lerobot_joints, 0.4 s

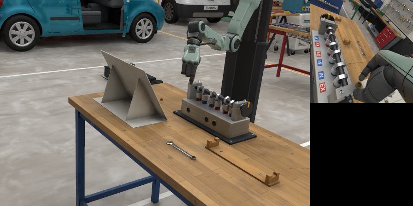R joints 30 27 87 17 -82 -28, 672 -253 1044, -1 -1 -100, 100 1 -1, 12, tips 20 34 148, 21 78 150, 8 52 90, -13 48 80. Torso joints 801. Base. Camera 2387 -59 1549, -92 -20 -35, -23 97 7
{"j1.pos": 29.9, "j2.pos": 26.8, "j3.pos": 87.5, "j4.pos": 17.2, "j5.pos": -81.8, "j6.pos": -28.0, "grip.pos": 11, "thumb_x.pos": 19.7, "thumb_y.pos": 33.8, "thumb_z.pos": 148.4, "index_x.pos": 20.9, "index_y.pos": 78.2, "index_z.pos": 149.9, "middle_x.pos": 8.3, "middle_y.pos": 52.5, "middle_z.pos": 89.6, "ring_x.pos": -13.5, "ring_y.pos": 48.3, "ring_z.pos": 79.7, "t1.pos": 801.1, "forward.pos": 0.0, "left.pos": 0.0, "turn_left.pos": 0.0}

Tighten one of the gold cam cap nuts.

{"j1.pos": 33.8, "j2.pos": 36.5, "j3.pos": 70.7, "j4.pos": 33.9, "j5.pos": -92.2, "j6.pos": -64.0, "grip.pos": 11, "thumb_x.pos": 19.8, "thumb_y.pos": 33.4, "thumb_z.pos": 148.2, "index_x.pos": 20.5, "index_y.pos": 77.3, "index_z.pos": 149.9, "middle_x.pos": 8.3, "middle_y.pos": 52.5, "middle_z.pos": 89.8, "ring_x.pos": -13.5, "ring_y.pos": 48.3, "ring_z.pos": 79.8, "t1.pos": 801.1, "forward.pos": 0.0, "left.pos": 0.0, "turn_left.pos": 0.0}
